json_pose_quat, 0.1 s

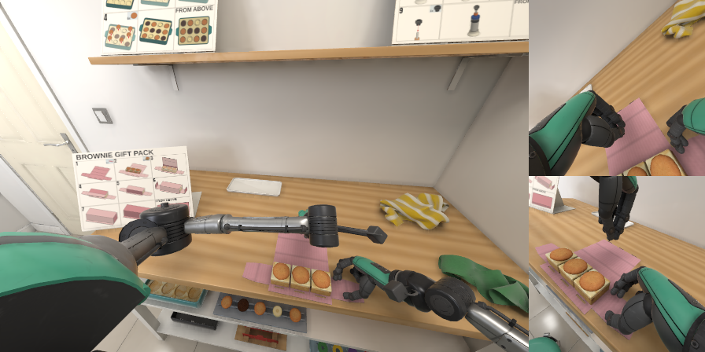R 414 -23 18, -22 40 -89, 80 60 7, 30, tips 16 24 124, 23 68 125, 7 70 124, -10 40 62, -22 39 56. L 461 75 105, 9 3 -100, -96 -26 -10, 0, tips 14 -40 124, 21 -50 125, 4 -50 125, -12 -51 122, -28 -53 109. Base. Head 28 30. Camera 97 42 534, 74 41 -53, 47 -88 -2
{"right": {"position": [0.414, -0.023, 0.018], "rotation": [0.189, -0.426, -0.875, -0.134], "gripper": 0.030, "thumb": [0.016, 0.024, 0.124], "index": [0.023, 0.068, 0.125], "middle": [0.007, 0.070, 0.124], "ring": [-0.010, 0.040, 0.062], "little": [-0.022, 0.039, 0.056]}, "left": {"position": [0.461, 0.075, 0.105], "rotation": [0.041, -0.792, 0.608, -0.027], "gripper": 0.000, "thumb": [0.014, -0.040, 0.124], "index": [0.021, -0.050, 0.125], "middle": [0.004, -0.050, 0.125], "ring": [-0.012, -0.051, 0.122], "little": [-0.028, -0.053, 0.109]}, "base": [0.000, 0.000, 0.000], "head": [0.488, 0.525]}

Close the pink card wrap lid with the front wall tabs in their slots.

{"right": {"position": [0.414, -0.023, 0.006], "rotation": [0.190, -0.429, -0.873, -0.131], "gripper": 0.027, "thumb": [0.015, 0.027, 0.124], "index": [0.024, 0.069, 0.125], "middle": [0.007, 0.070, 0.125], "little": [-0.021, 0.039, 0.056]}, "left": {"position": [0.447, 0.072, 0.094], "rotation": [0.096, -0.786, 0.607, -0.068], "thumb": [0.016, -0.044, 0.123], "index": [0.021, -0.047, 0.124], "middle": [0.004, -0.048, 0.125]}, "head": [0.486, 0.524]}
